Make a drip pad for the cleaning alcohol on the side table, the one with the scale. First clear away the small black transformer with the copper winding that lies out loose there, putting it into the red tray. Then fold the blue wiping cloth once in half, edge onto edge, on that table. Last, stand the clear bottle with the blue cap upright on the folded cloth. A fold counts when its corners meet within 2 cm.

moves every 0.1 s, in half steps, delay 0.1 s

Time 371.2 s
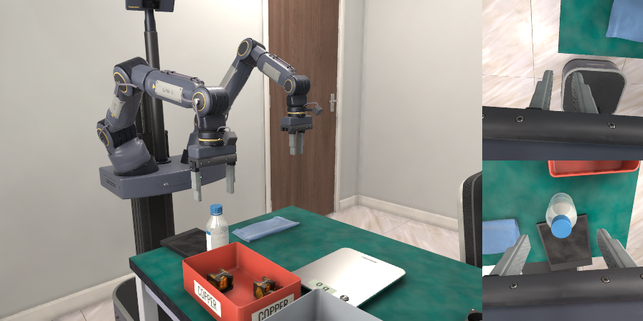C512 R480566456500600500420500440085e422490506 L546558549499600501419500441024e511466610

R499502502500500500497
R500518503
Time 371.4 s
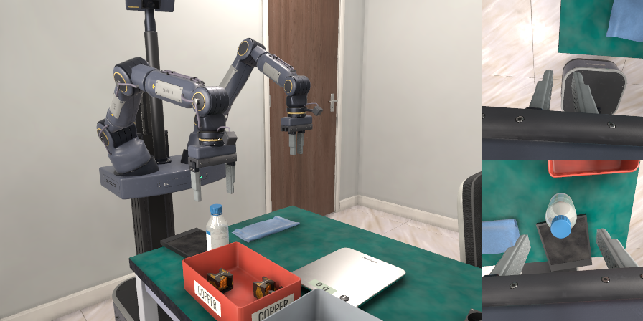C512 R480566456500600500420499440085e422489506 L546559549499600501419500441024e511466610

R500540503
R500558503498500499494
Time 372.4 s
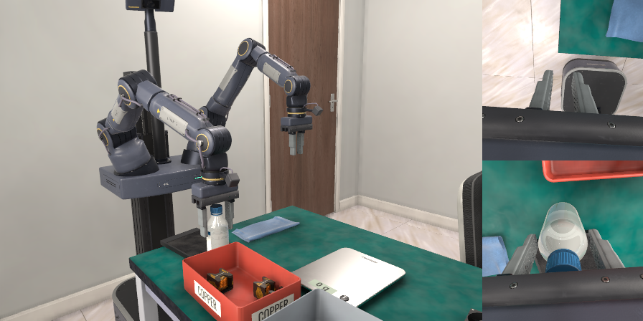C512 R481589456500600500420499440065e426499503 L546559549499600501419500441024e511466610

R499498502500500500460
R499498502500500500460
R499498502500500500460
hold
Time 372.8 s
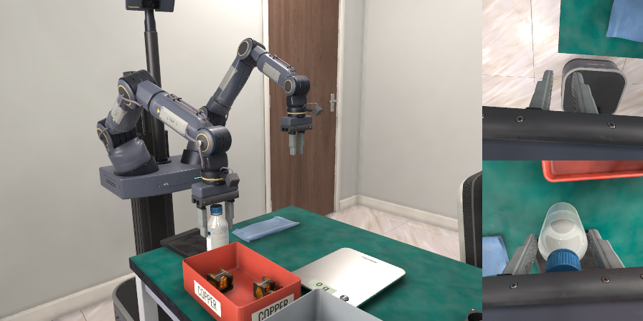C512 R481589456499600500420499440065e426499503 L546559549499600501419500441024e511466610

R499498502500500500490
R499498502500500500490
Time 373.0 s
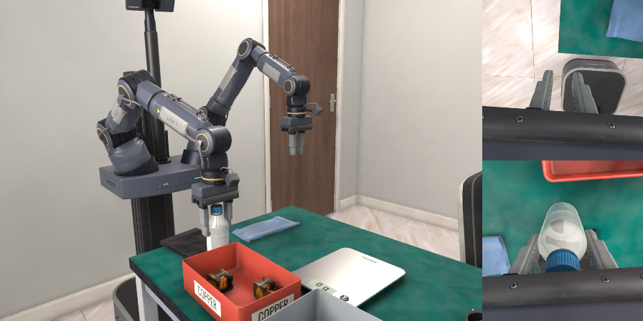C512 R481589456499600500420499440056e426499503 L546559549499600501419500441024e511466610

R499498502500500500490
hold
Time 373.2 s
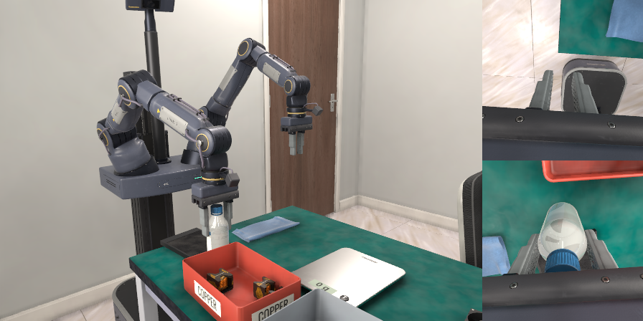C512 R481589456499600500420499440056e426499503 L546559549499600501419500441024e511466610

hold
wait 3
R499474502
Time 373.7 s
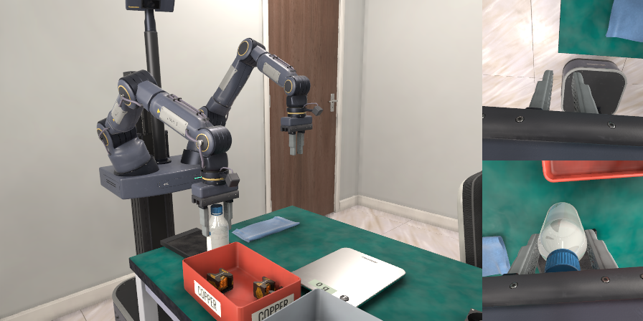C512 R481589456499600500420499440056e426499503 L546559549499600501419500441024e511466610

R501450506
R513444521
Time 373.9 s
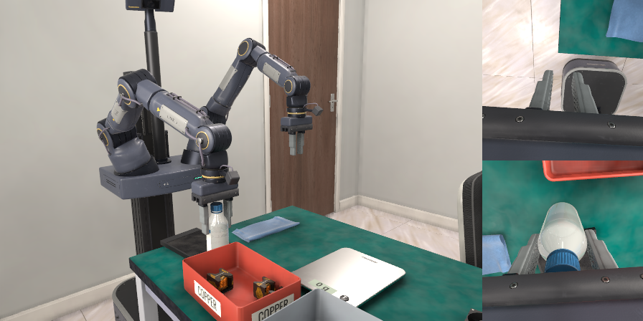C512 R481588456499600500420499440056e426498503 L546559549499600501419500441024e511466610

R528460544e506480518
R548476568
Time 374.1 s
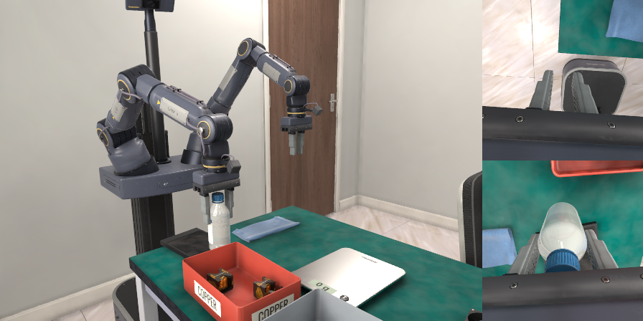C512 R482582458500600500420499440056e425495505 L546559549499600501419500441024e511466610

R559490585
R567496595
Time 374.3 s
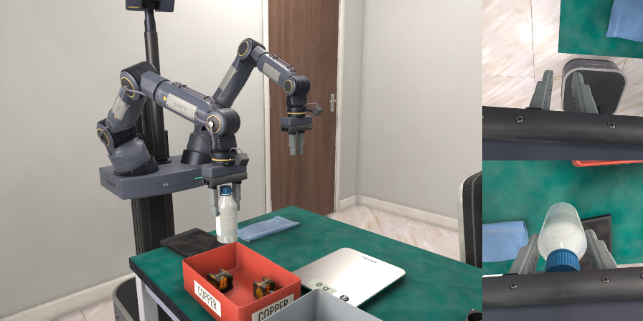C512 R488579467499600500420499440056e427493507 L546559549499600501419500441024e511466610

R564498595
R564498595
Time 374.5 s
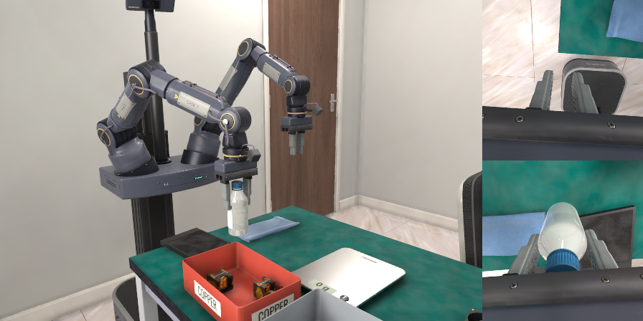C512 R496579477499600499420499440056e431491511 L546559549499600501419500441024e511466610

R564496592
R562496591
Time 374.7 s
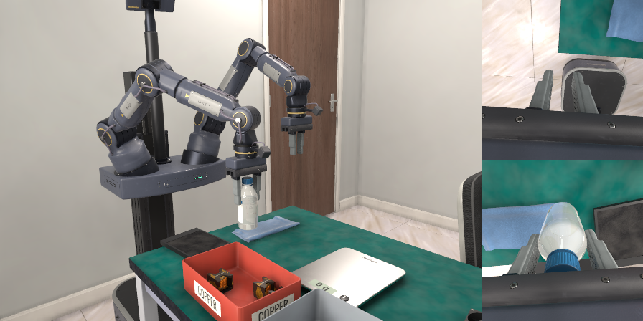C512 R503579487499600499420499440056e435491516 L546559549499600501419500441024e511466610

R559498585501500498500
R541508560
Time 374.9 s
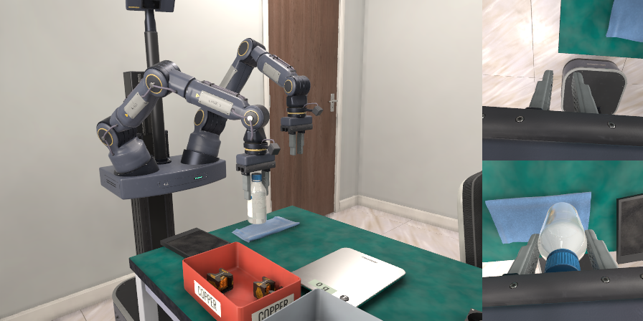C512 R510579496499600500420499440056e440491520 L546559549499600501419500441024e511466610

R525520536
R509532518
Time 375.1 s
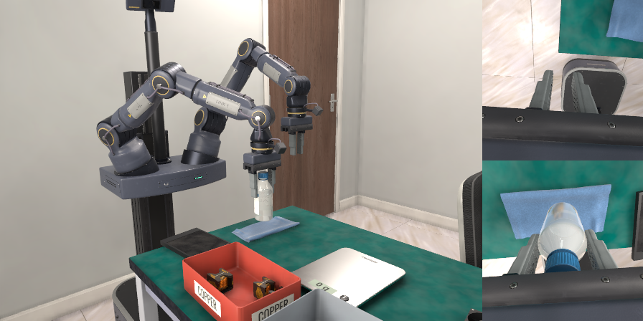C512 R514581502500600500420500440056e444492524 L546559549499600501419500441024e511466610

R501536506
R497534500
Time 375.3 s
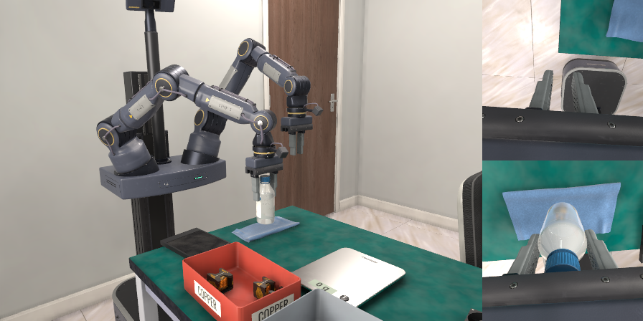C512 R515584504500600500420500440056e445494524 L546559549499600501419500441024e511466610

R497524500498500499524
R497512500
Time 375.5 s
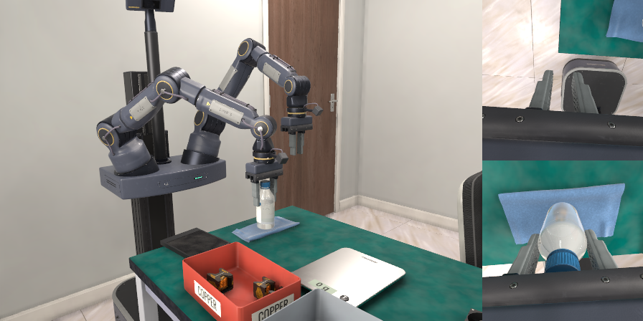C512 R515588503500600500420500440056e446496524 L546559549499600501419500441024e511466610

R497502500500500500500
hold
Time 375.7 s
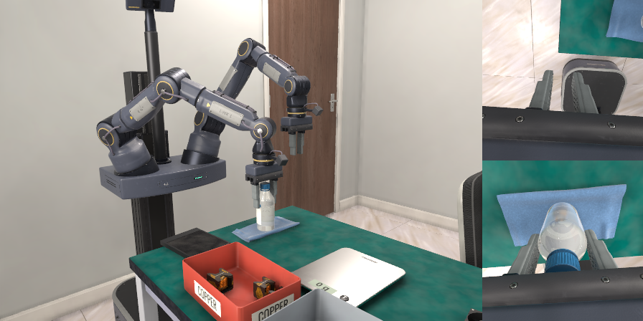C512 R515589503500600499420500440058e447496524 L546559549499600501419500441024e511466610

hold
hold
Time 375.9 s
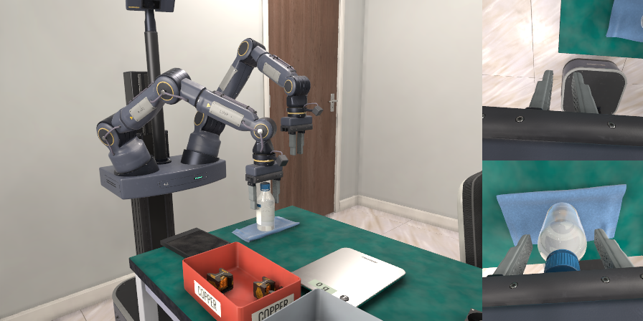C512 R515589503500600500420500440080e447497524 L546559549499600501419500441024e511466610

hold
hold
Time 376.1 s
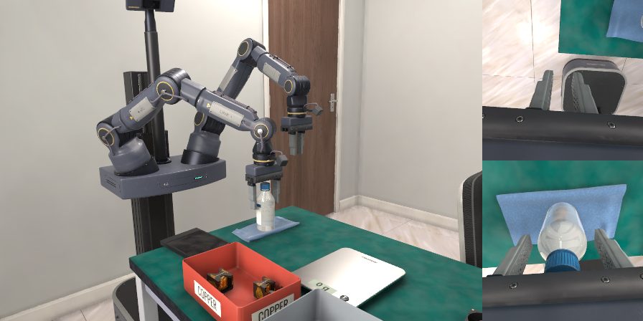C512 R515589503500600500420500440080e447497524 L546559549499600501419500441024e511466610

hold
hold
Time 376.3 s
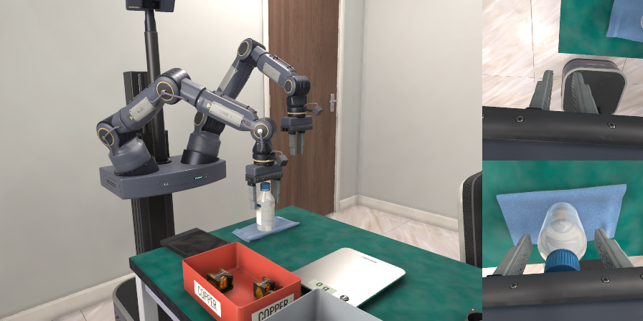C512 R515589503500600500420500440080e447497524 L546559549499600501419500441024e511466610

R497498500
hold
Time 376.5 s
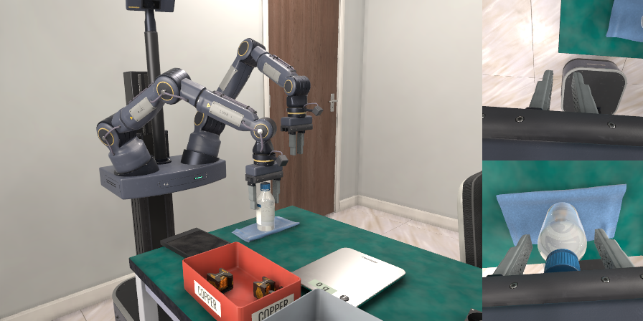C512 R515589503500600500420500440080e447497524 L546559549499600501419500441024e511466610

hold
R497476500500500500504
R497450500500500500510
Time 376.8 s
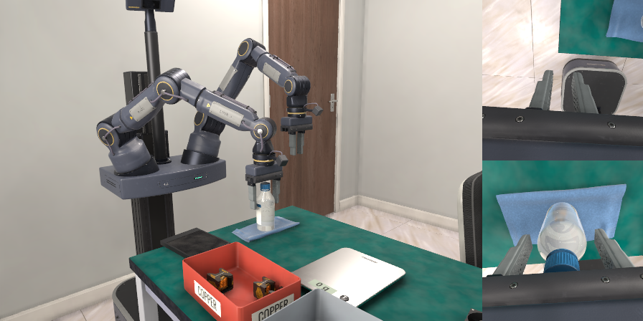C512 R515589503500600500420500440080e447497524 L546559549499600501419500441024e511466610

R497424500
R497408500
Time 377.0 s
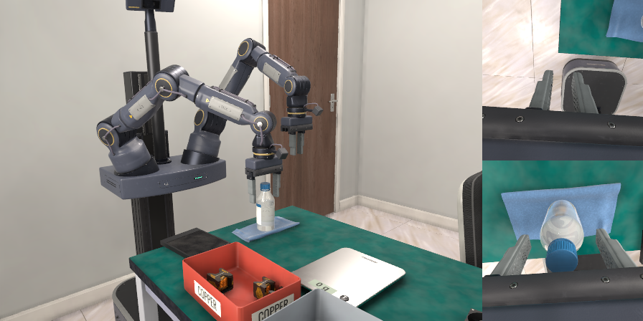C512 R515583503500600500420500440089e446494524 L546559549499600501419500441024e511466610

R496398499
R487404497
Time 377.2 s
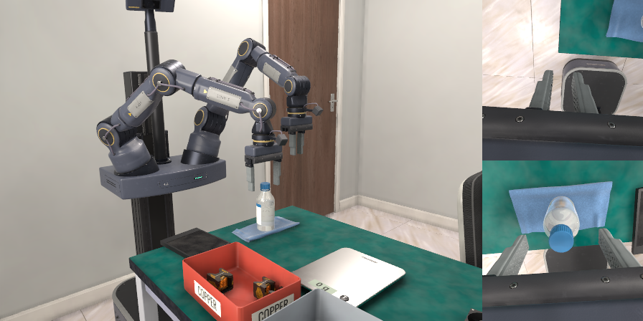C512 R515572503500600500420500440090e443490525 L546559549499600501419500441024e511466610

R463424488
R438448477
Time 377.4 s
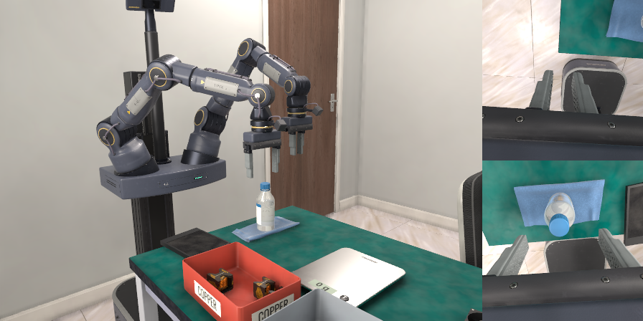C512 R513562503500600500420500440090e441486527 L546559549499600501419500441024e511466610

R419470469
R413478467e430458478
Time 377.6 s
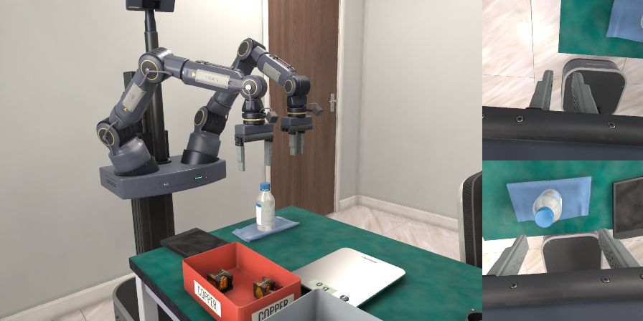C512 R506558500500600500420500440090e436481526 L546559549499600501419500441024e511466610

R427486476
R449490483
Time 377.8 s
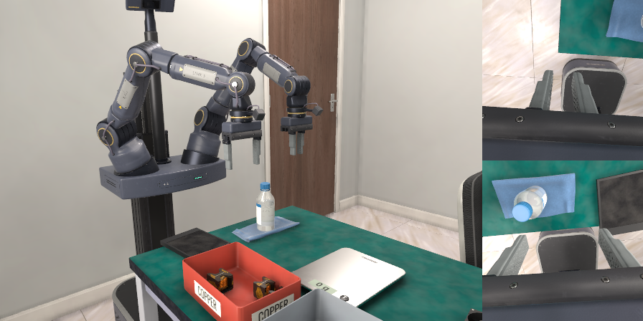C512 R497556496500600500420500440090e428476524 L546559549499600501419500441024e511466610

R475496492
hold
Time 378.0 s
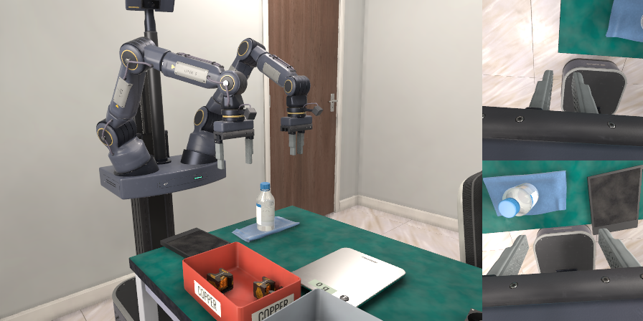C512 R493555495500600500420500440090e423474523 L546559549499600501419500441024e511466610

hold
R499498502
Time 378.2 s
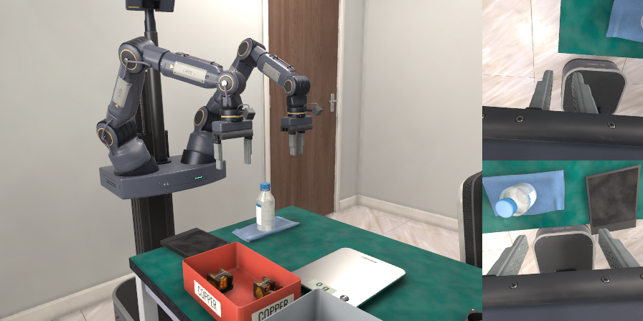C512 R492556495500600500420500440090e423473523 L546559549499600501419500441024e511466610

hold
hold
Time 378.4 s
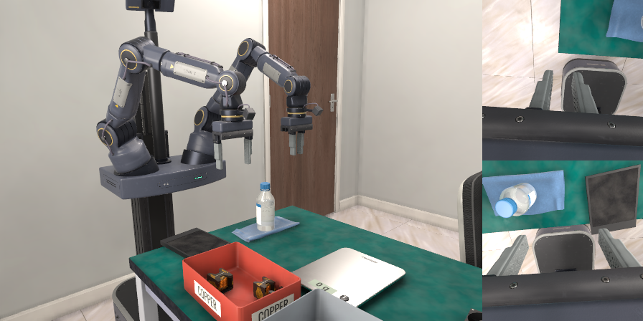C512 R492555495500600500420500440090e423473523 L546559549499600501419500441024e511466610

hold
hold
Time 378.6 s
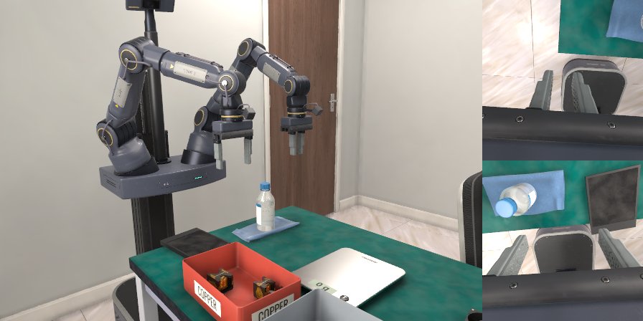C512 R492555495500600500420500440090e423473523 L546559549499600501419500441024e511466609

hold
hold
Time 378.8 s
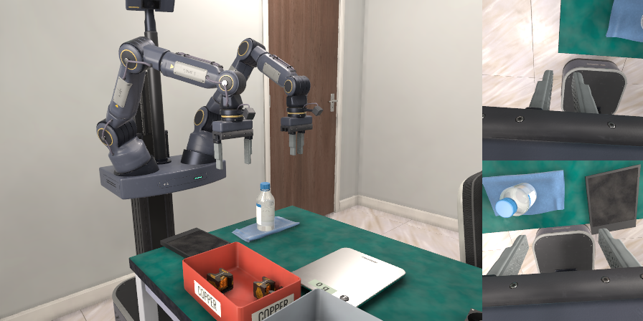C512 R492555495500600500420500440090e423473523 L546559549499600501419500441024e511466609

done
